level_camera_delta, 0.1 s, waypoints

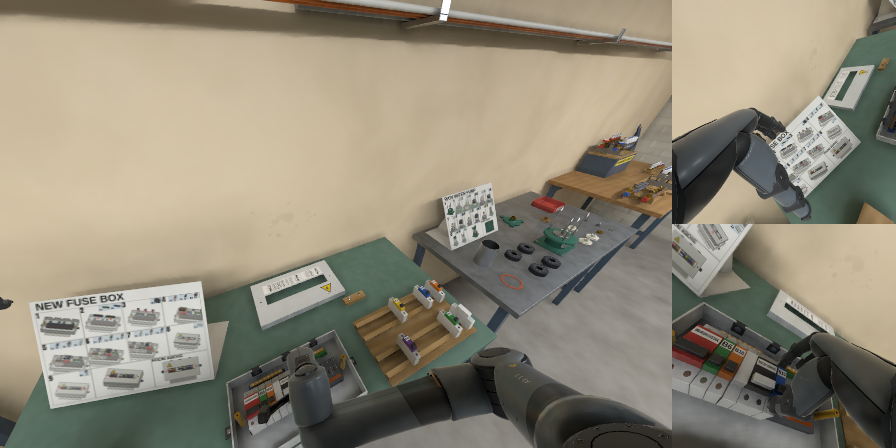R -98 679 260, -1 100 0, -31 0 95, 24, tips 18 19 124, 26 76 125, 6 44 65, -13 43 58. L -545 303 164, 0 100 0, -1 0 -100, 96, tips 17 13 122, 29 -106 123, 6 -107 125, -18 -107 121. Base. Head -14 34. Camera 1605, 0 56 83, 100 0 0

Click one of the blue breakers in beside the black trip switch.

R500497500500499500485t500501500i500498500m500500501r500499500 L501500498501500500500t500500500i500500500m500500500 B500500500 E499496
